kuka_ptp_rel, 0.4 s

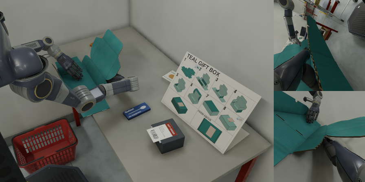R joints -19 44 25 28 40 -69 -100, 550 57 779, 2 30 -95, 9 95 30, 30, tips 56 104 74, 26 144 97, 4 153 102, -17 145 97, -40 123 85. L joints -92 -39 95 72 89 -72 -130, 439 326 798, 50 -7 -87, 8 100 -4, 96, tips 13 37 105, 21 -129 107, 4 -131 108, -12 -131 104, -30 -124 85. Torso joints 633. Base. Camera -60 -914 1774, 47 59 -66, 78 -62 0

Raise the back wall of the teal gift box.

R: PTP_REL {A1 3.62, A2 -4.99, A3 0.10, A4 8.59, A5 0.13, A6 -7.06, A7 -0.65}
R: SET_thumb({thumb_x -1.6, thumb_y 0.4, thumb_z -0.7})
